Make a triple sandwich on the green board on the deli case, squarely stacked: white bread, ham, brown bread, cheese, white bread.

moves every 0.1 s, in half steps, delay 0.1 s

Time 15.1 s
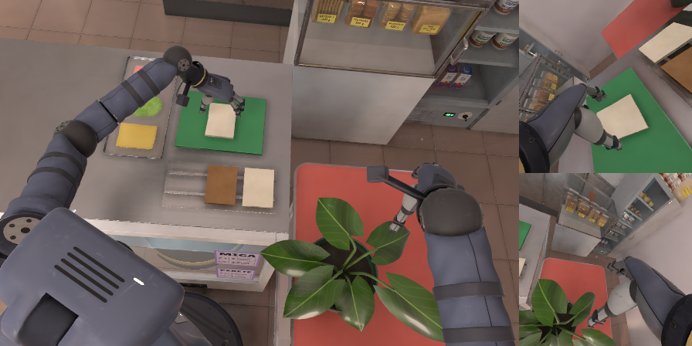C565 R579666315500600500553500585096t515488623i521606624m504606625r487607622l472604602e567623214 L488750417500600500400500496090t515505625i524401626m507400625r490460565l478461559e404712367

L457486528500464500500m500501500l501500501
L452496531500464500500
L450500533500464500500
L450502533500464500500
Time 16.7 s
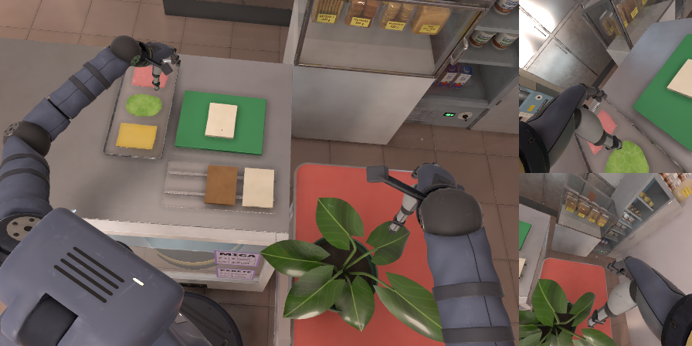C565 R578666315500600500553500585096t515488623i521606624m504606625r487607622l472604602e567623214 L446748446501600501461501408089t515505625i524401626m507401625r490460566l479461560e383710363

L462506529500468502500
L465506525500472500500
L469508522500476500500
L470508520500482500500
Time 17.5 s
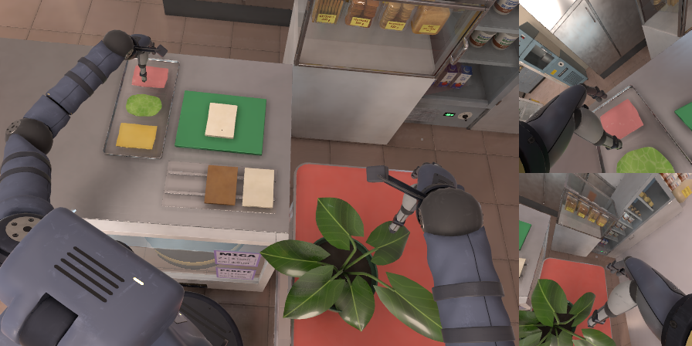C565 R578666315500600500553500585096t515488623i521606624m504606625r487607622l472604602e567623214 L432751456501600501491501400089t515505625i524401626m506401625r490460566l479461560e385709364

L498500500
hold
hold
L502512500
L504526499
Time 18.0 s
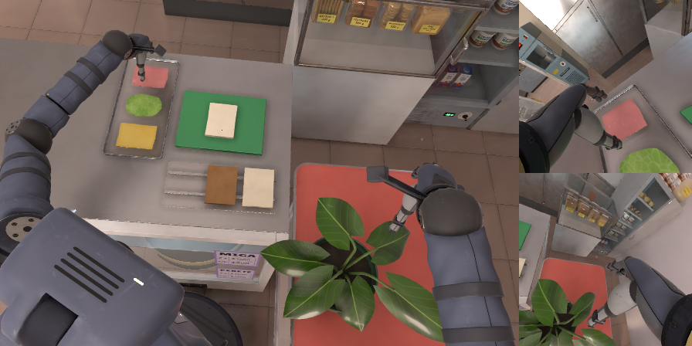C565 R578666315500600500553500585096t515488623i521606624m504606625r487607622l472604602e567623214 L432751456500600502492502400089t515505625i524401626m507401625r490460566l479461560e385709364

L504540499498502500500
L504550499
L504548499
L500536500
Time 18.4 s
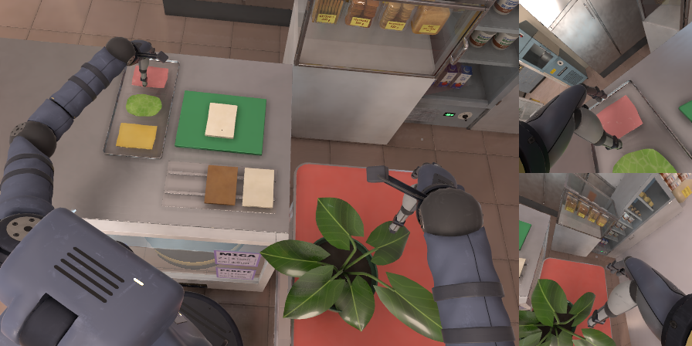C565 R578666315500600500553500585096t515488623i521606624m504606625r487607622l472604602e567623214 L432761456500600500491500400089t515505625i524401626m507401625r490460566l479461560e387713363

L500522500
L500514498
L500510498
Lt500501500
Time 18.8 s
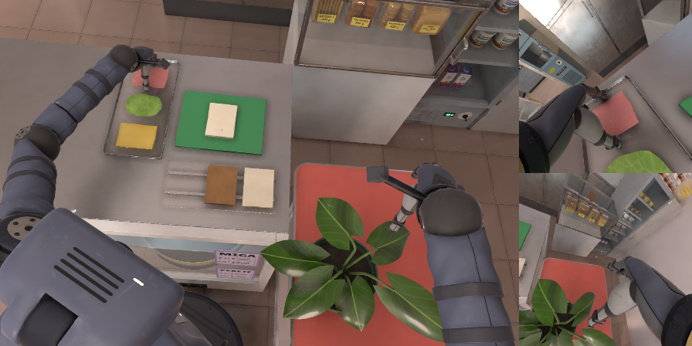C565 R578666315500600500553500585096t515488623i521606624m504606625r487607622l472604602e567623214 L432764456500600501491501400089t515505625i524401626m506400625r490460566l479461560e388714363

L500508500
hold
Lt500497500i500503500m500505501
Lt500489500i500511500m500513501
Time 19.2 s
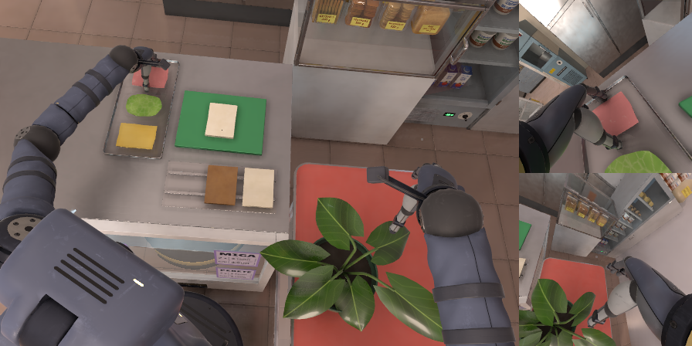C565 R578666315500600500553500585096t515488623i521606624m504606625r487607622l472604602e567623214 L432764456500600502491502400089t515505625i524402626m506401625r490460566l479461560e388714363

Li500511500m500513500
Lt500488500i500510500
Lt500488500i500511500m500512500
Lt500487500i500511500m500512500
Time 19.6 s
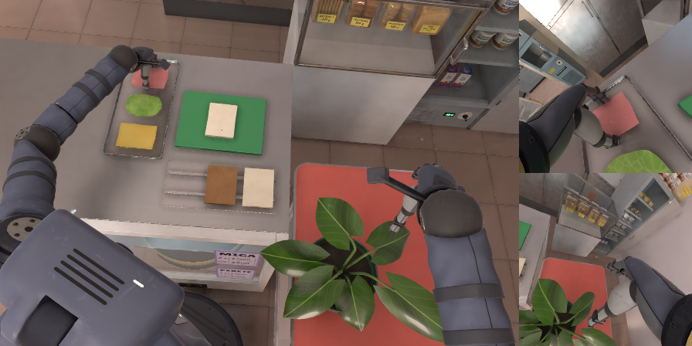C565 R578666315500600500553500585096t515488623i521606624m504606625r487607622l472604602e567623214 L433764456500600501491501400068t515497624i524414626m506414625r490460566l479461560e388714363

Lt500488500i500511500m500512500
Lt500488500i500512500m500512500
Lt500488500i500513500m500512500
Lt500489500i500513500m500512500
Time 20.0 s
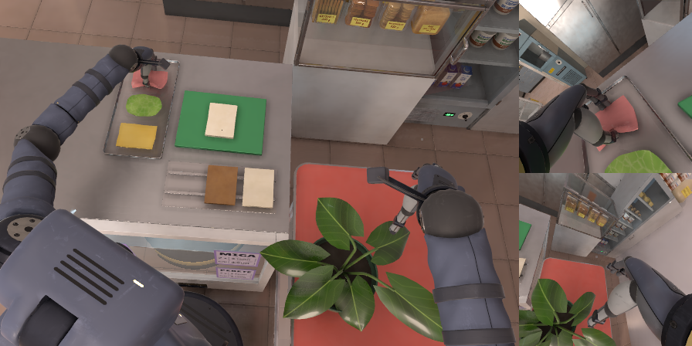C565 R578666315500600500553500585096t515488623i521606624m504606625r487607622l472604602e567623214 L433764456500600501491501400044t514487624i524427626m506428626r490460566l479461560e388713363

Lt501489500i500515499m500513500
Lt501489500i500508499m500506500
Lt501488500i500506500m500505500
Lt501486500m500503500
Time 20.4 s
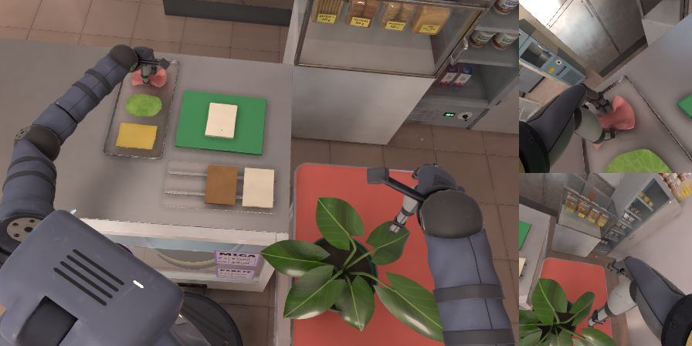C565 R578666315500600500553500585096t515488623i521606624m504606625r487607622l472604602e567623214 L433764455500600501491501400028t515481625i524439626m506438626r490460566l479461560e388713363

Lt500484499
Lt501490498i499505499m500504499
Lt501482495i498511497m499510496r500500498l500500498
Lt502479493i497514496m499513495r500500497l500500497
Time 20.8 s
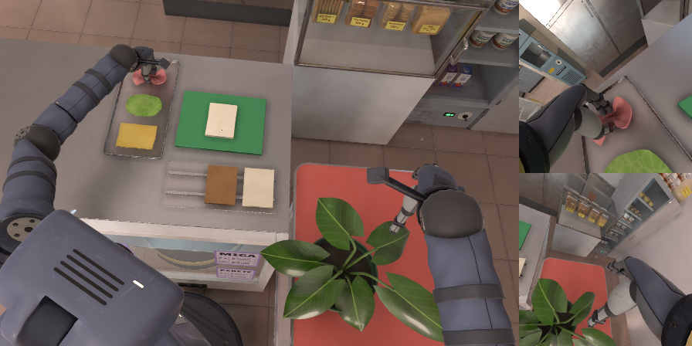C565 R578666315500600500553500585096t515488623i521606624m504606625r487607622l472604602e567623214 L433764456500600501491501400012t515470624i524444625m506443625r490460566l479461559e388713363

Lt502480493i498512496l501500497
Lt502483494r500500497l501500497
Lt502485495r500500497
Lt501492498i499505498m500504498l500500498
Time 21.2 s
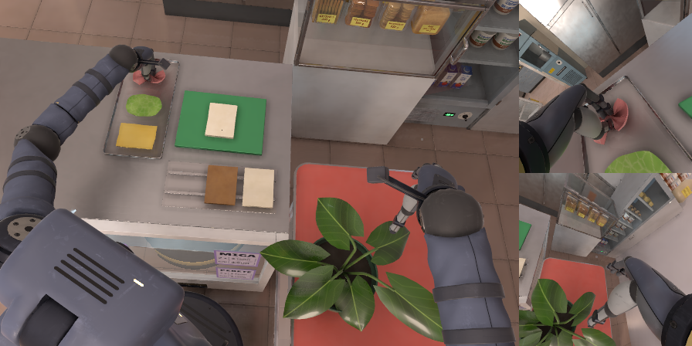C565 R578666315500600500553500585096t515488623i521606624m504606625r487607622l472604602e567623214 L433764456500600501491501400004t515466623i524447625m506447624r490460562l479461556e388714363

L500502500t500493499i499505499m500504499r500500497l500500498
L500494500l500500498
L498478500500502500500r500499497l500499498
L498460500500504500500t501491497i499506498m500506498l500499498
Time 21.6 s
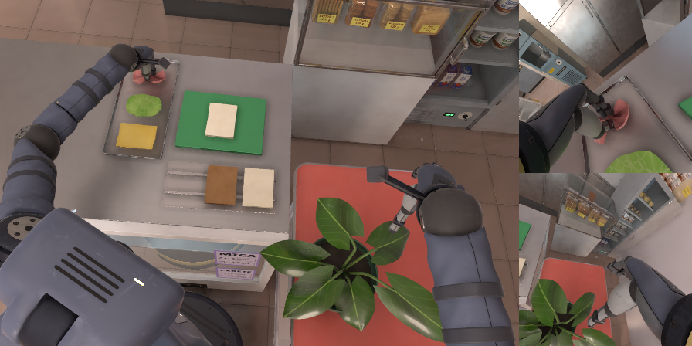C565 R578666315500600500553500585096t515488623i521606624m504606625r487607622l472604602e567623214 L432762456500600501491501400004t515467624i524448625m506447625r490460559l479461553e387713363

L498450498500512500500i499506498r500499498
L500444498500520500500t501491497r500499498l500499499
L506444497500526500500l500499499
L515446492500530500500r499499499
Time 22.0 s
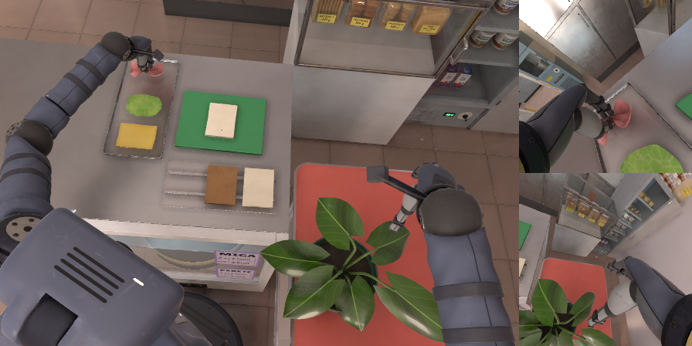C565 R578666315500600500553500585096t515488623i521606624m504606625r487607622l472604602e567623214 L433751456500600501477501403003t516467624i524449625m507449624r490459557l478459552e384709364

L530458480500534500500r499498499l500499499
L544474468498536500500
L553488461498536500500e498496500
L559494460500538498500
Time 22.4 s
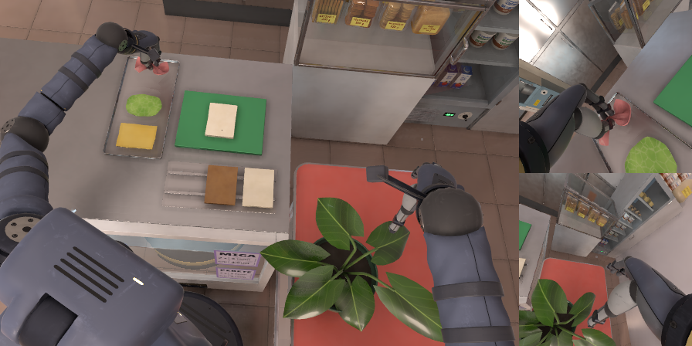C565 R578666315500600500553500585096t515488623i521606624m504606625r487607622l472604602e567623214 L442744449500600501452500412003t517467624i524449625m506449624r490457556l478458551e383707364

L557498462500538498500
L557502462500536500500
L558502464498536500500
L556500464498536500500
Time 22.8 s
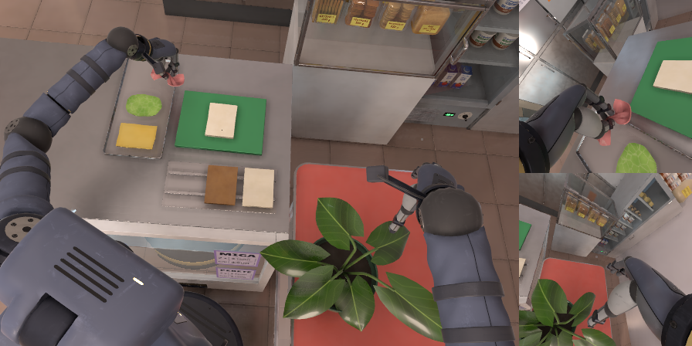C565 R578666315500600500553500585096t515488623i521606624m504606625r487607622l472604602e567623214 L454744441500600500429500429003t517467624i524449625m506450624r490457556l478458551e386708365

L556498464500538500500
L556500464500538498500
L556502464500536498500
L556502464498536500500
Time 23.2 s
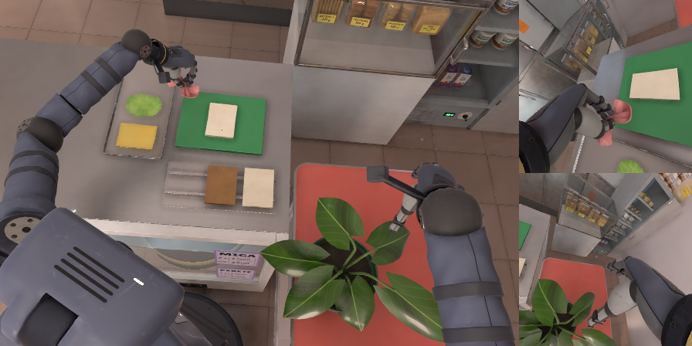C565 R578666315500600500553500585096t515488623i521606624m504606625r487607622l472604602e567623214 L467744433501600500412501452002t517466624i524449625m506450624r490457556l478458551e392710366

L557504462498536500500
L556506462500536500500
L554506463500536500500
L550506463500534500500
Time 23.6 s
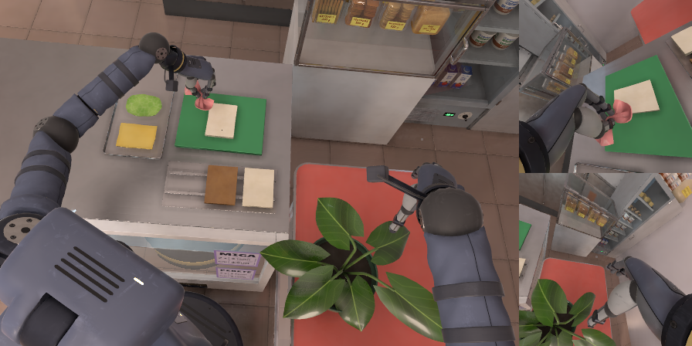C565 R578666315500600500553500585096t515488623i521606624m504606625r487607622l472604602e567623214 L479745425500600500402500479002t518466624i524449625m506450624r490457556l478458551e401711367

L546506468500528500500
L541506472500524500500
L535506477500520498500
L531506478498514500500t498491498
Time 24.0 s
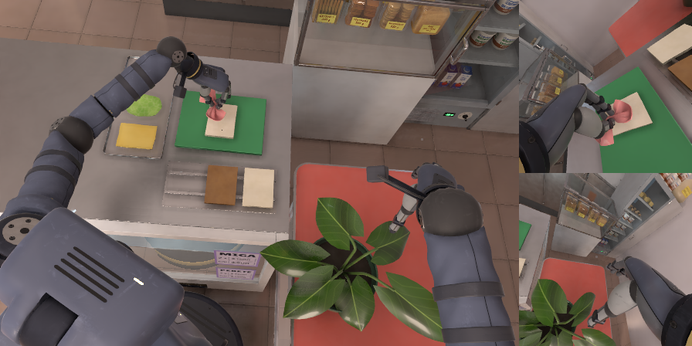C565 R578666315500600500553500585096t515488623i521606624m504606625r487607622l472604602e567623214 L489747418501600500400501498002t518466624i524449625m506450624r490457556l478458551e408711368

L524504483500508500500
L515504490500504500500
L507504493500502500500i498506498m499503499
Lt498491497
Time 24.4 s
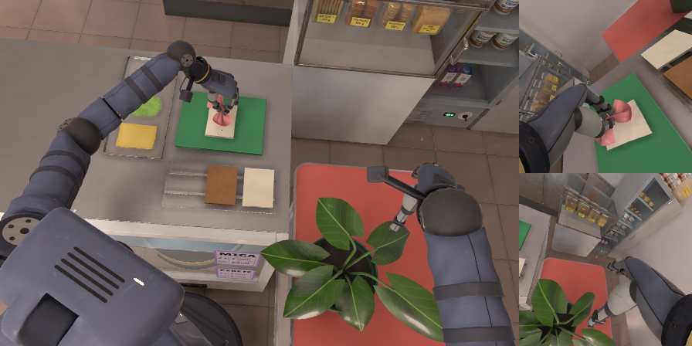C565 R578666315500600500553500585096t515488623i521606624m504606625r487607622l472604602e567623214 L493748415500600500400500502002t518466624i524448626m506450624r490457556l478458551e411712368

hold
Lm500504498
L500500500
L500510502e498498502
L500522502
